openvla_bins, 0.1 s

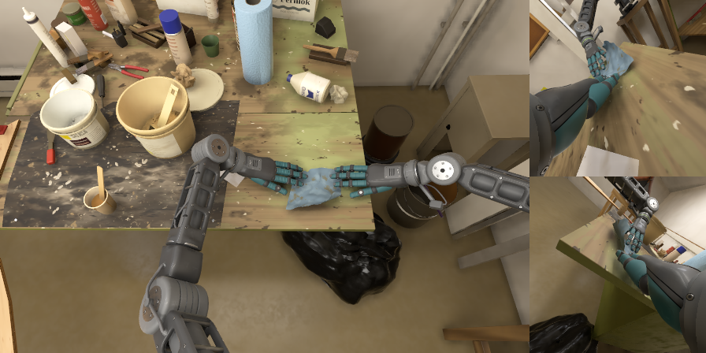R 289 38 894, -16 32 93, -98 -20 -9, 31, tips 55 104 75, 27 145 96, 4 155 100, -18 145 97. L 9 21 911, 20 35 92, -98 2 20, 33, tips 56 -104 74, 28 -147 93, 4 -157 97, -18 -143 99. Base. Camera 1587, -4 -46 -89

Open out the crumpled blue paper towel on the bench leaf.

128 128 128 128 128 128 41 128 128 128 128 128 128 129 127 128 128 128 129 128 128 129 128 128 128 48 128 128 128 128 130 129 128 129 128 128 128 128 128 128 128
